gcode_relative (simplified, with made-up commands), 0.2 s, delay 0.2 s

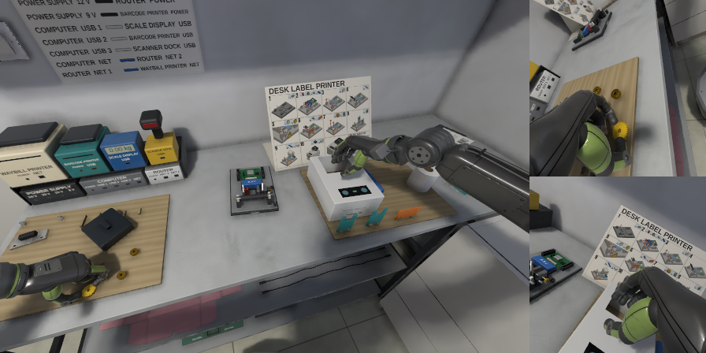R 575 -215 972, 16 31 -94, 91 32 26, 30, tips 15 24 124, 21 69 126, 4 69 125, -12 70 122, -28 72 109. L 292 416 827, 0 0 -100, -70 72 0, 11, tips 18 -28 107, 18 -65 108, 6 -44 65, -10 -41 57, -21 -40 52. Base. Head 0 44. Camera 103 1 1378, 72 0 -69, 0 -100 0

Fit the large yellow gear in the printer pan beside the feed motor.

T1 G91 G1 X0.0 Y0.0 Z0.0 A0.0 B0.0 C0.0 S66.1
T1 M100 (thumb) -0.1 -19.5 -2.8
T1 M100 (index) -3.3 16.9 -3.6
T1 M100 (middle) 0.4 -8.0 -28.8
T1 M100 (ring) 1.3 -15.5 -37.1
T1 M100 (little) 6.2 -27.2 -30.2
T2 G91 G1 X0.0 Y0.0 Z0.0 A0.0 B0.0 C0.0 S0.0
